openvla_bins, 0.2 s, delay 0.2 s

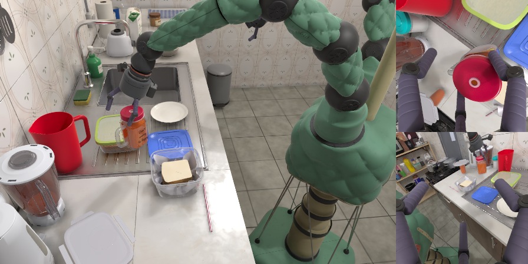R 204 -432 1206, -52 57 -63, -82 -54 19, 102. L -237 -59 937, -44 72 53, 40 -38 84, 85. Camera 773, 2 -79 -62

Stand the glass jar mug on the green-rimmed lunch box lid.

128 128 128 128 128 128 255 110 110 152 128 140 138 188
